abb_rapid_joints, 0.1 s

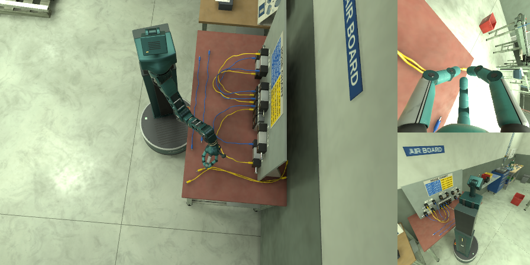R joints -28 27 102 -4 -88 105, 607 156 160, 64 -43 -64, -22 -90 39, 16, tips 0 -17 152, 14 8 153, -14 8 153. Torso joints 667. Base. Camera 973 -48 2122, -29 10 -95, 25 97 3
MoveAbsJ [-27.8,27.3,102.4,-4.4,-87.5,104.6], vmax, fine, tool0;
g_MoveTo 15.9;
Set_thumb [0.0,-16.7,152.5];
Set_index [13.8,7.9,152.6];
Set_middle [-14.0,8.1,152.7];
Set_torso [667.4];
Set_base [0.0,0.0,0.0];

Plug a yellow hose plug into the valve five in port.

MoveAbsJ [-27.7,27.6,102.8,-4.2,-88.2,104.4], vmax, fine, tool0;
g_MoveTo 16.1;
Set_thumb [0.0,-16.8,152.9];
Set_index [13.3,7.5,152.5];
Set_middle [-14.5,8.1,152.6];
Set_torso [641.5];
